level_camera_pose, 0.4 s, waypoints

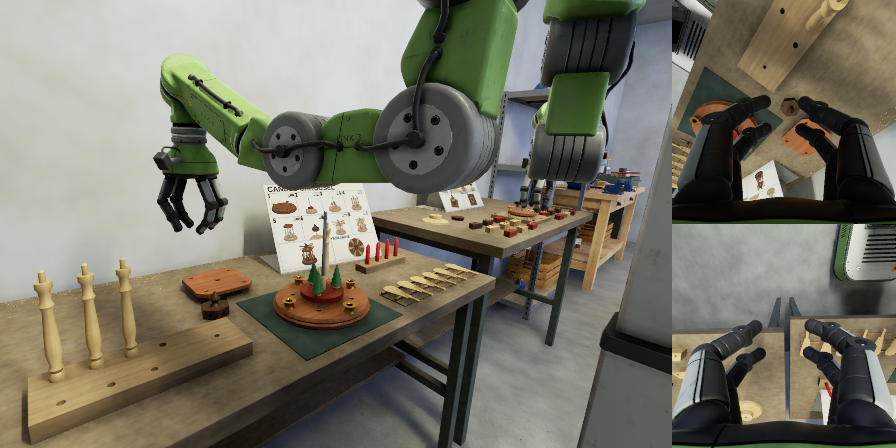R 617 140 1020, 0 100 0, -74 0 -67, 46, tips 18 -31 147, 18 31 146, -18 31 146, -18 -31 146. L -264 156 629, 1 100 1, -98 1 18, 29, tips 18 22 146, 18 -23 147, -18 -22 146, -18 22 146. Base. Camera 1160, 1 22 97, 100 -5 0
R654535505500600500426500433046t500500500i500500500m500500500r500500500 L434539407501600501402501518029t500500500i500500500m500500500r500500500 B500500500

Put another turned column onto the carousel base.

R654535505500600500426500433047t500499500 L417543387501600501400501506029
